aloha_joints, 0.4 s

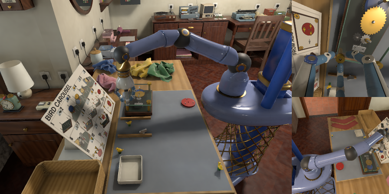R joints 13 64 61 56 -52 83 -127, 657 114 101, 0 0 -100, -94 33 0, 34, tips 0 -25 146, 22 12 147, -22 12 147. Torso joints 515. Base. Camera 556 849 648, 0 -81 -58, -100 2 -3
[0.232, 1.117, 1.064, 0.972, -0.913, 1.454, -2.219, 0.24, 0.000, -0.025, 0.146, 0.022, 0.012, 0.147, -0.022, 0.012, 0.147, 0.515, 0.000, 0.000, 0.000]

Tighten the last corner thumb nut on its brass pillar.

[0.244, 1.139, 1.116, 0.973, -0.962, 1.473, -2.402, 0.05, 0.000, -0.017, 0.146, 0.014, 0.008, 0.146, -0.014, 0.008, 0.147, 0.515, 0.000, 0.000, 0.000]
